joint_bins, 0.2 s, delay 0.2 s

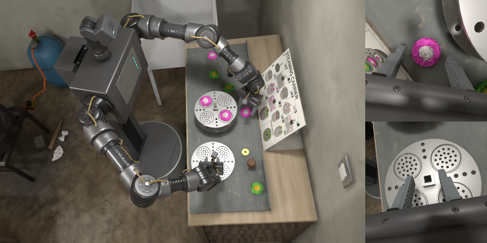R joints 85 41 -111 83 -40 37 -141, 544 -203 67, -15 69 -71, 98 21 0, 43. L joints 95 1 -140 49 -42 45 -145, 656 117 54, -11 -20 -97, -88 48 0, 72. Torso joints 731. Camera 744 -729 1506, -24 43 -87, 96 26 -14

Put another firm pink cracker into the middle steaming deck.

128 128 128 128 128 128 128 99 126 128 128 127 129 128 128 167 128
